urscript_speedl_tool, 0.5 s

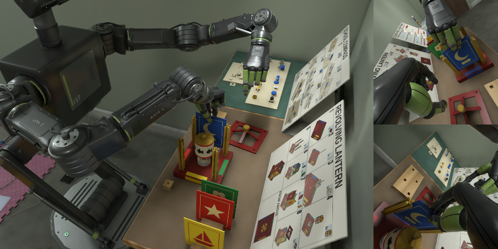R 59 590 719, 24 97 -4, 37 -5 93, 0, tips 15 41 125, 23 54 126, 6 54 125, -10 43 56, -22 42 50. L 184 559 826, -7 98 -20, 31 21 93, 22, tips 15 -21 124, 15 -73 125, 7 -43 74, -10 -40 66, -22 -39 59. Base. Camera 1540, -2 65 76, 100 2 0

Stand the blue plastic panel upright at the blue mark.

speedl(in_tool([0.008, -0.003, 0.039, 0.00, 0.00, 0.00]), a=5) # right
rq_move(255) # right
set_thumb([0.000, 0.000, 0.000]) # right
set_index([0.000, 0.000, 0.000]) # right
set_middle([0.000, 0.000, 0.000]) # right
set_ring([0.000, 0.000, 0.000]) # right
set_little([0.000, 0.000, 0.000]) # right
speedl(in_tool([0.000, 0.000, 0.000, 0.00, 0.00, 0.00]), a=5) # left
rq_move(196) # left
set_thumb([0.000, 0.000, 0.000]) # left
set_index([0.000, 0.000, 0.000]) # left
set_middle([0.000, 0.000, 0.000]) # left
set_ring([0.000, 0.000, 0.000]) # left
set_little([0.000, 0.000, 0.000]) # left
set_base([0.000, 0.000, 0.000])
